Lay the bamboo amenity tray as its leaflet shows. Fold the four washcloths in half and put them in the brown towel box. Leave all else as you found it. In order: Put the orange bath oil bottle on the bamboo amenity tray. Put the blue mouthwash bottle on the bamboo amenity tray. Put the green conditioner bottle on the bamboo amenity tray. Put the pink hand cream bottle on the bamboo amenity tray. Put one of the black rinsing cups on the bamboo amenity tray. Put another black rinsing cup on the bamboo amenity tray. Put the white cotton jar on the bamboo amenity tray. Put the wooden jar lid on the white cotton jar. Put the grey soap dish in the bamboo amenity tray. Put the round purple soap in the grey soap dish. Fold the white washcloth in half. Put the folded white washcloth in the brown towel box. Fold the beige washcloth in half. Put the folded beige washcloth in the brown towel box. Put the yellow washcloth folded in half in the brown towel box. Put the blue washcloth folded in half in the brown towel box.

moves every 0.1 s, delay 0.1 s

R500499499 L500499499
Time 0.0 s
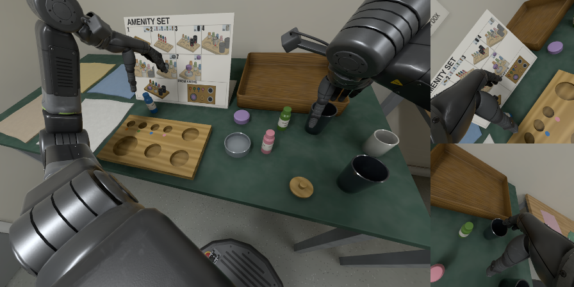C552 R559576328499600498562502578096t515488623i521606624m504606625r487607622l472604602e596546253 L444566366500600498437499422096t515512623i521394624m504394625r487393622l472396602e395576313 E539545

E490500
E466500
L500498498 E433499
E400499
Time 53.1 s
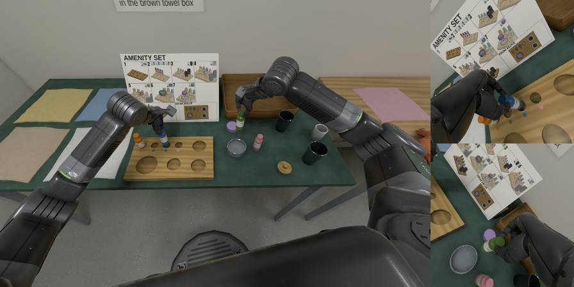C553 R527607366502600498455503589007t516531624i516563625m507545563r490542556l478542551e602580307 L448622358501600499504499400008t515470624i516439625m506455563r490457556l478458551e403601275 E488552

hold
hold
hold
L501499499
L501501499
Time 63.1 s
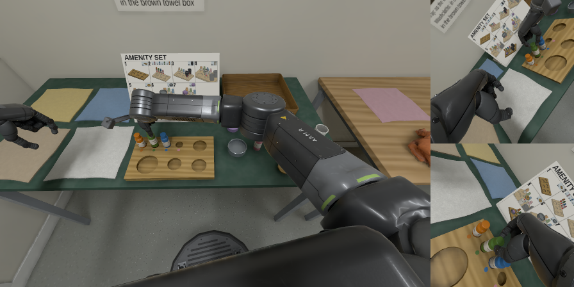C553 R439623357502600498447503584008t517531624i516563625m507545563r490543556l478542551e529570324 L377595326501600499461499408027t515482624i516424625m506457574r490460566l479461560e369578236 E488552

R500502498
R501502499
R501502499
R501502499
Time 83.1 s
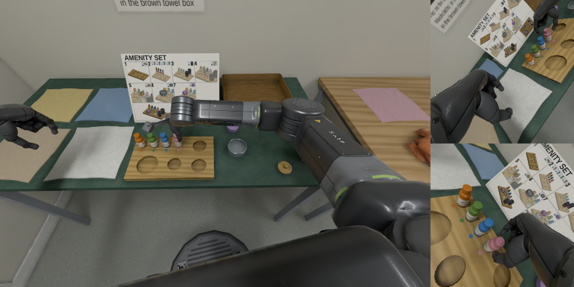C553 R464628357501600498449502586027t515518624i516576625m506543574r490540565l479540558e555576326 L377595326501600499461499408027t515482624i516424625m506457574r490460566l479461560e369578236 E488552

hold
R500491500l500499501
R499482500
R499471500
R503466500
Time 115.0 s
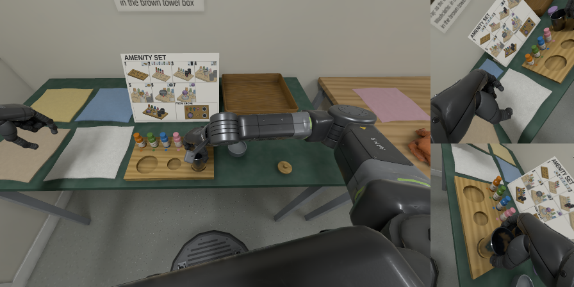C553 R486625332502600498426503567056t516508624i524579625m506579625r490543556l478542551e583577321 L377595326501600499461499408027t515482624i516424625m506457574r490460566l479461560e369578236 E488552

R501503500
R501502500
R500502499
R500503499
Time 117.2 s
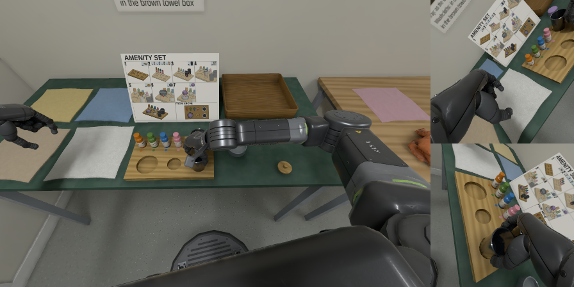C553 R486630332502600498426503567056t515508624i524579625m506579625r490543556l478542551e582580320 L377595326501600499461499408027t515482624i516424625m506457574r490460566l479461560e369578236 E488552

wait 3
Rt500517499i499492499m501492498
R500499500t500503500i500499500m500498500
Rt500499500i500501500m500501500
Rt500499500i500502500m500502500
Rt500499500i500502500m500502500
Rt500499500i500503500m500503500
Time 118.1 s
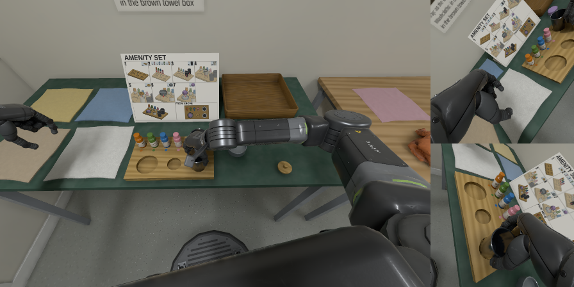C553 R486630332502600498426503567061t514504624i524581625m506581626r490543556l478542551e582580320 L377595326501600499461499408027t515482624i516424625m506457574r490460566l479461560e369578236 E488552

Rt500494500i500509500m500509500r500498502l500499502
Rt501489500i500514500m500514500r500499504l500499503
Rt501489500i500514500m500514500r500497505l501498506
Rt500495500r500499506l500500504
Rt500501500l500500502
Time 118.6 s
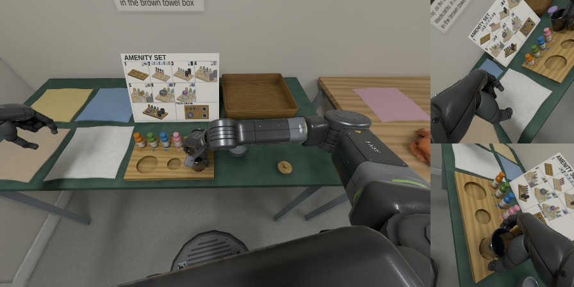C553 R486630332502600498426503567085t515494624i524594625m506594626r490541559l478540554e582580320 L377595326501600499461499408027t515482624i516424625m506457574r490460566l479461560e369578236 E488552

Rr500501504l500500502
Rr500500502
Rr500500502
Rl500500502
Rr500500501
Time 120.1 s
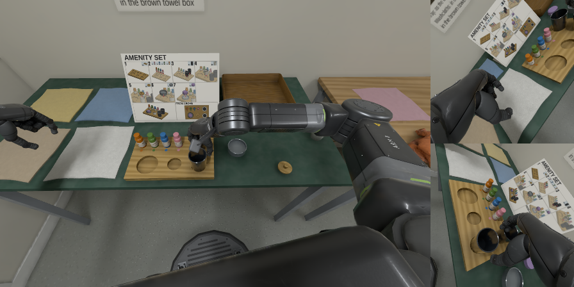C553 R493614333502600499429502571069t515507625i523591626m506592625r490540565l479539559e587572321 L377595326501600499461499408027t515482624i516424625m506457574r490460566l479461560e369578236 E488552

R547490508500508500500i500502500e539486480
R545493509500509500500
R546496509500509500500
R548497509500510500500
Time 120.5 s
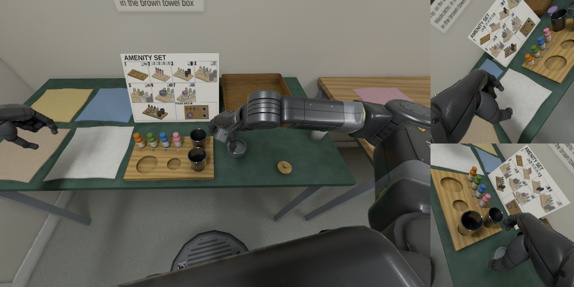C553 R511610337501600498438502579081t515499624i524595625m506595626r490540566l479539559e602567313 L377595326501600499461499408027t515482624i516424625m506457574r490460566l479461560e368578236 E488552

R549499510500510499500
R547500510500510500500
R546501512500511500500
R545500513500511500500
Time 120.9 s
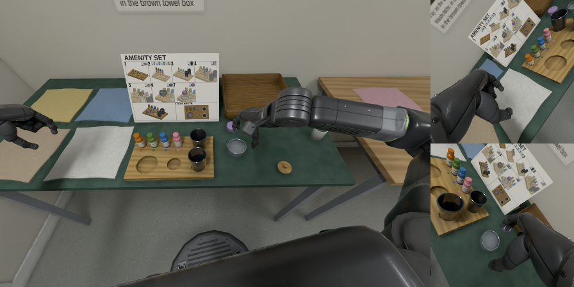C553 R530610340501600498450502587081t515499624i524595625m506595626r490540566l479539559e616564300 L377595326501600499461499408027t515482624i516424625m506457574r490460566l479461560e368578236 E488552

R546501516500512500500
R546502517500512500500
R546503516499512499500
R547502514500511500500
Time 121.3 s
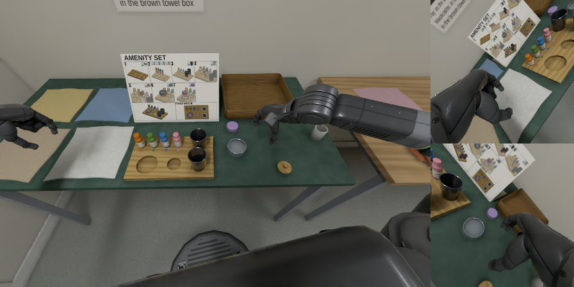C553 R548611347501600498465502594081t515499624i524595625m506595626r490540566l479539559e625560289 L376595326501600499461499408027t515482624i516424625m506457574r490460566l479461560e368578236 E488552

R547502514500511500500
R547502516500512500500
R545502518500512500500
R544502518500512499500
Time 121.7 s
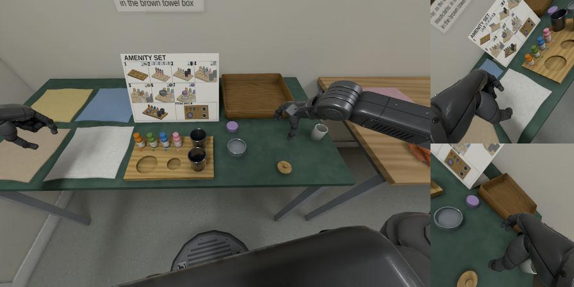C553 R567612353500600498481502598081t515499624i524595625m506595626r490540566l479539559e630557279 L376595326501600499461499408027t515482624i516424625m506457574r490460566l479461560e368578236 E488552

R544502517500511499500
R544502516500511500500
R545502516500511500500
R545502515501511500500
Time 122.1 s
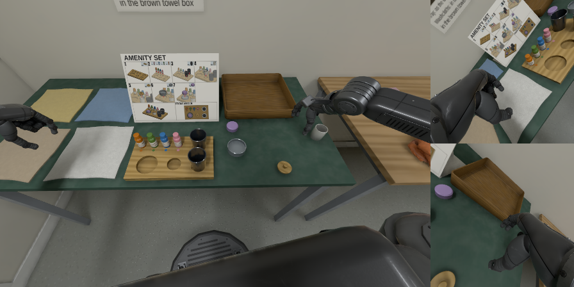C553 R584613359500600497496503600081t515499624i524595625m506595626r490540566l479539559e632554274 L376595326501600499461499408027t515482624i516424625m506457574r490460566l479461560e368578236 E488552

R544503515501511500500
R542503515500510500500
R539506514500508499500
R537509513500507499500
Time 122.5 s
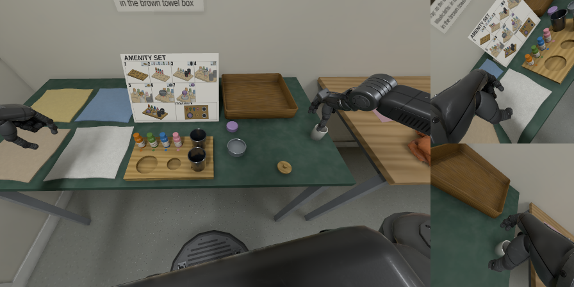C553 R602614365499600497511503599081t515499624i524595625m506595626r490540566l479539559e633554272 L376595326500600499461499408027t515482624i516424625m506457574r490460566l479461560e368578236 E488552

R533513510500506499500
R528514508500505500500
R523515506501504500500
R518513505501503500500
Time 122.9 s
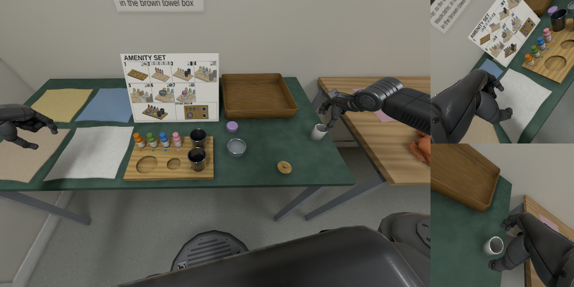C553 R615620369499600497518503598081t515499624i524595625m506595626r490540566l479539559e632554273 L376595326500600499461499408027t515482624i516424625m506457574r490460566l479461560e368578236 E488552

R514511504500503499500
R512508503
R507505502500501500500
hold
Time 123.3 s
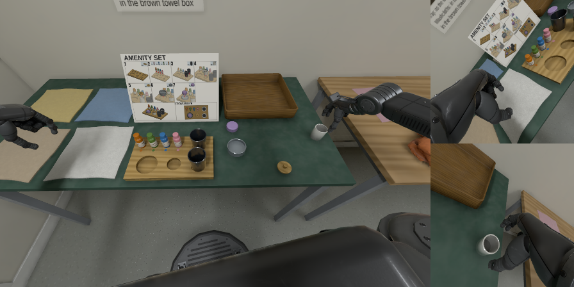C553 R620624371500600497522503598081t515499624i524595625m506595626r490540566l479539559e632556274 L376595326500600499461499408027t515482624i516424625m506457574r490460566l479461560e368578236 E488552

hold
R500499500
hold
R500501500
R499507501
R499514502
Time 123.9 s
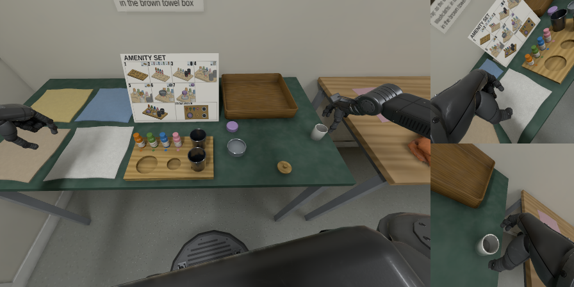C553 R621625371499600498522503598081t515499624i524595625m506595626r490540566l479539559e632556274 L376595326500600499461499408027t515482624i516424625m506457574r490460566l479461560e368578236 E488552

R498518502
R499520501
R499519500
R499516500
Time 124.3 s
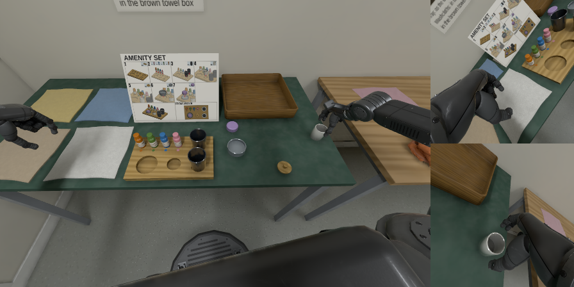C553 R620633372499600497522503598081t515499624i524595625m506595626r490540566l479539559e631558276 L376595326500600499461499408027t515482624i516424625m506457574r490460566l479461560e368578236 E488552

R500512501
R500508501
hold
hold
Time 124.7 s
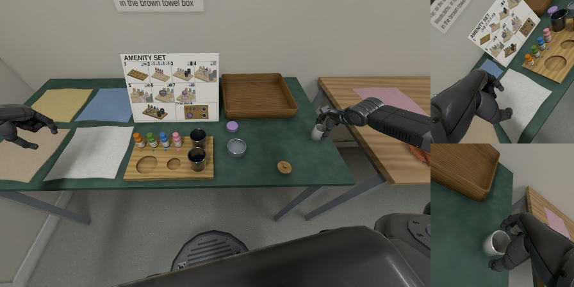C553 R620638372499600497522503598081t515499624i524595625m506595626r490540566l479539559e630560278 L376595326500600499461499408027t515482624i516424625m506457574r490460566l479461560e368578236 E488552

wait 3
R499499500
hold
hold
R499499500
hold
hold
Rt500505500i500496500m500496500
Ri500495500
Rt500505500m500496500
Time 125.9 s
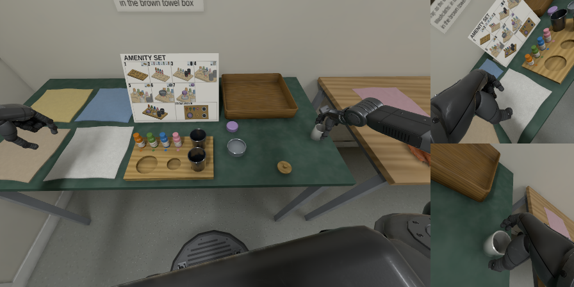C553 R620638372499600498522503598079t515500624i524594625m506594626r490540566l479539559e630560278 L376595326500600499461499408027t515482624i516424625m506457574r490460566l479461560e368578236 E488552

Rt500505500i500495500m500495500
Rt500505500i500495500m500495500
Rt500505500i500495500m500495500
Rt500505500i500495500m500495500
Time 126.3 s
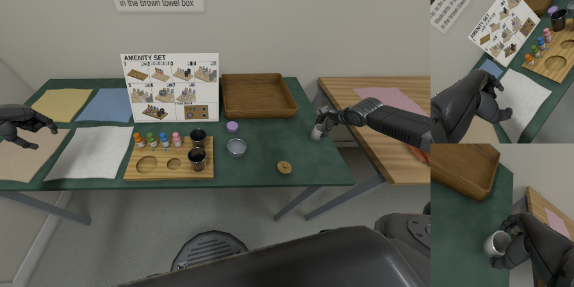C553 R620638372499600498522503598066t515506624i523587625m506588626r490540566l479539559e630560278 L376595326500600499461499408027t515482624i516424625m506457574r490460566l479461560e368578236 E488552

Rt500505500i500495500m500495500
Rt500505500i500495500m500495500
Rt500504500i500495500m500495500
Rt500499500i500495500m500495500
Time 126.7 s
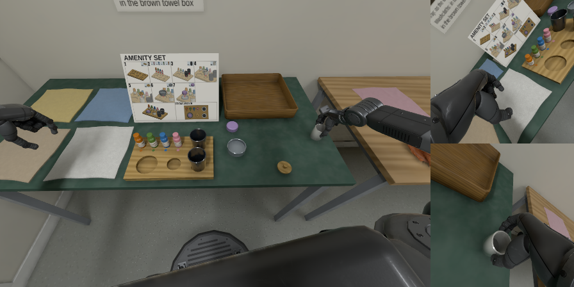C553 R620638372499600498522503598055t515512624i523581625m506582626r490540566l479539559e630560278 L376595326500600499461499408027t515482624i516424625m506457574r490460566l479461560e368578236 E488552

Ri500495500m500494500
Ri500495500m500494500
Ri500495500m501494500
Ri501500500m501494500
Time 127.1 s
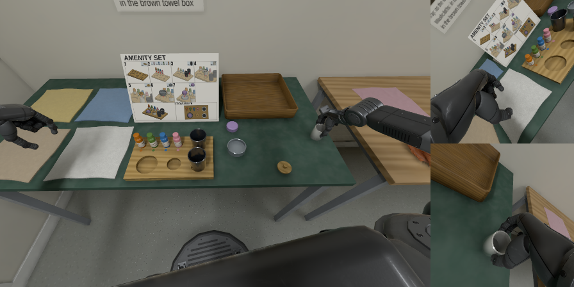C553 R620638372499600498522503598049t515511624i524576625m506575626r490540566l479539559e630560278 L376595326500600499461499408027t515482624i516424625m506457574r490460566l479461560e368578236 E488552

Rt500501500i500499500m500499499
Rt500510499i500496499m500497498r500500499
Rt501519498i499491498m499493497r500500497l500500497
Rt501526496i499488498m500489497l501500497
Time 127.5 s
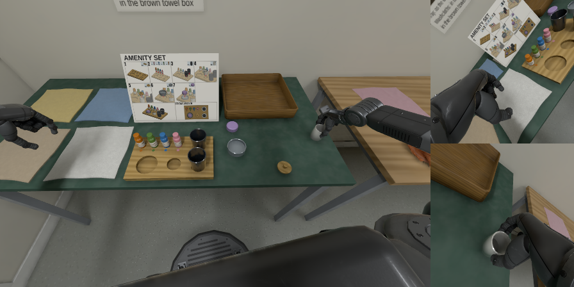C553 R620638372499600497522503598047t515512624i524574625m506573625r490540565l479539559e630560278 L376595326500600499461499408027t515482624i516424625m506457574r490460566l479461560e368578236 E488552

Rt502524496r500500497
Rt502525496i498487498m500488497r500500497l501501498
Rl501500498
Rr500500497l500500498
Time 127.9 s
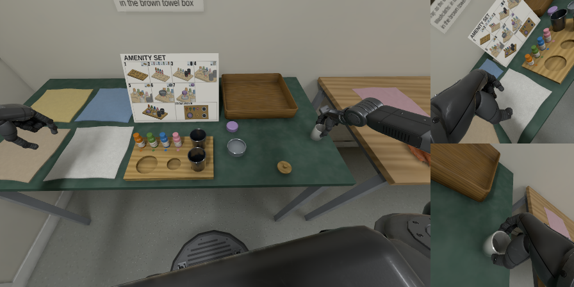C553 R620638372499600498522503598044t515513624i524573626m506572625r490540562l479540556e630560278 L376595326500600499461499408027t515482624i516424625m506457574r490460566l479461560e368578236 E488552

Rr500500497l500500498
R500496500
R500492500r500501497l500501498
R499484500
R498479500
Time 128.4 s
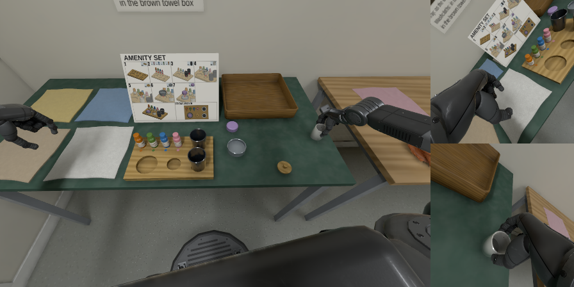C553 R620637372499600498522503598044t515513624i524573626m506572625r490540558l479540553e630560278 L376595326500600499461499408027t515482624i516424625m506457574r490460566l479461560e368578236 E488552

R497472500r499501499l500501499
R495468499
R485467496500498499500
R471471492500496500500r500502499l500501499
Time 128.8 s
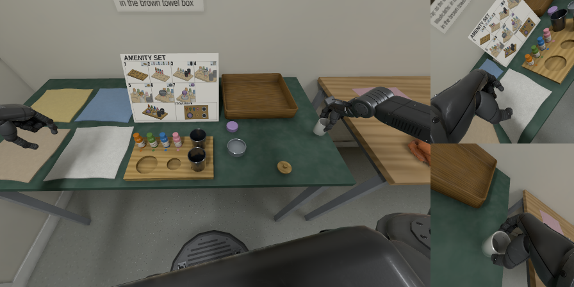C553 R619627372500600498522502598044t515513624i524573626m506572625r490541557l478541552e631557276 L376595326500600499461499408027t515482624i516424625m506457574r490460566l479461560e368578236 E488552

R462477490500495500500
R460481490500496500500
R457485488500495500500
R456488485500495500500
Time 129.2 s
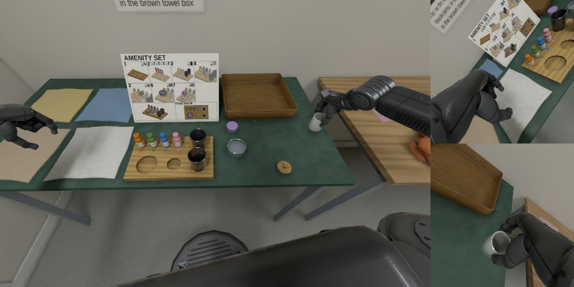C553 R606617369500600498516502599044t515513624i524573626m506572625r490543556l478542551e632555274 L376595326500600499461499408027t515482624i516424625m506457574r490460566l479461560e368578236 E488552

R456489484500494500500
R456489485499494500500
R456490486499494500500
R456490488500494500500
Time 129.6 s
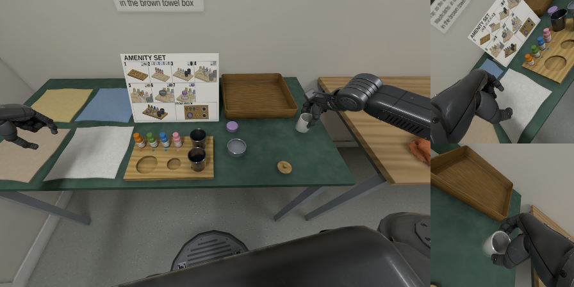C553 R588613363501600498509502600044t515513624i524573626m506572625r490543556l478542551e631556276 L376595326500600499461499408027t515482624i516424625m506457574r490460566l479461560e368578236 E488552

R455492487500494500500
R455493485500494500500e492506517
R455494485499494501500e490505520
R455494487499494500500
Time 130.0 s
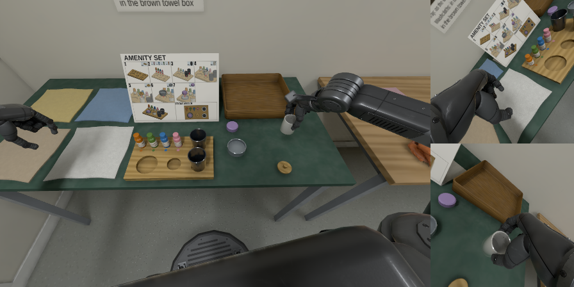C553 R570610358501600498500502600044t515513624i524573626m506572625r490543556l478542551e629559282 L376595326500600499461499408027t515482624i516424625m506457574r490460566l479461560e368578236 E488552

R454496487500494500500
R455497487500493500500
R455498486500493501500
R456497486500493501500
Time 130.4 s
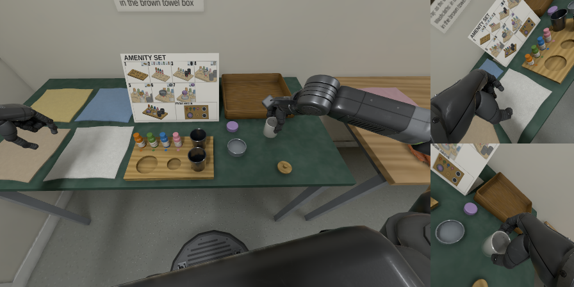C553 R552608353501600498492502600044t515513624i524573626m506572625r490543556l478542551e623562291 L377595326500600499461499408027t515482624i516424625m506457574r490460566l479461560e368578236 E488552

R456496487500493500500
R455497488499492500500t503525496i499488497m499489497e472508530
R455498489499492500500e471508529
R455499490500492500500e468508528
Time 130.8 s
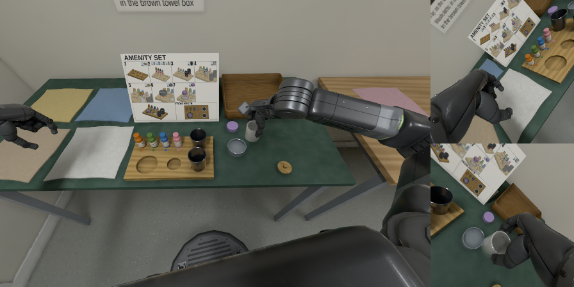C553 R534607347501600498482502598044t515513624i524573626m506572625r490543556l478542551e614567303 L377595326500600499461499408027t515482624i516424625m506457574r490460566l479461560e368578236 E488552

R456499490500492500500e466508526
R455499489500492500500e464508525
R456499488500492501500e462506523
R457499488500492501500
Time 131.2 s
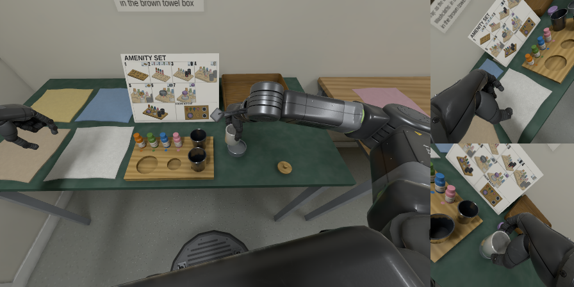C553 R516607344502600498471503596044t516513624i524573626m505571626r490543556l478542551e600570314 L377595326500600499461499408027t515482624i516424625m506457574r490460566l479461560e368578236 E488552

R458498489500493500500
R456497489500493500500
R456497490500492501500
R457497491500492501500
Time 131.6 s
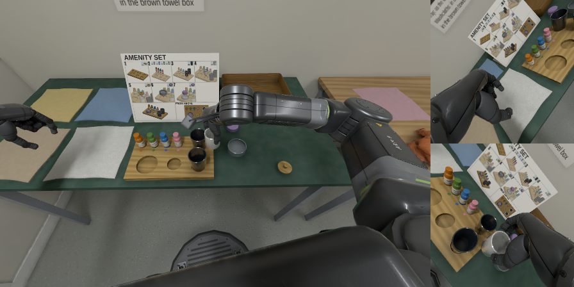C553 R498607339502600498461503592044t516513624i524573626m505571626r490543556l478542551e584572322 L377595326501600499461499408027t515482624i516424625m506457574r490460566l479461560e369578236 E488552

R458498492501493500500
R458499492501493500500e459498509
R457503492500493501500e460499506
R459506492500494501500
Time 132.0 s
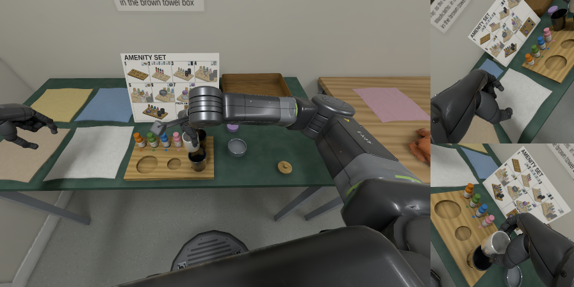C553 R480607336502600498451503587044t516513624i524573626m505571626r490543556l478542551e568573326 L377595326501600499461499408027t515482624i516424625m506457574r490460566l479461560e369578236 E488552

R462512493500495501500
R469517495500495500500t501525495i499487497
R480524496
R492528497
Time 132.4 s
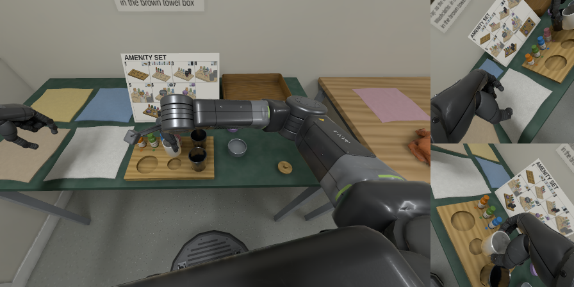C553 R464612334502600498445503583044t516513624i524573626m505571626r490543556l478542551e554575327 L377595326501600499461499408027t515482624i516424625m506457574r490460566l479461560e369578236 E488552

R499529498
R502526499e502511496
R502522500
R501518500
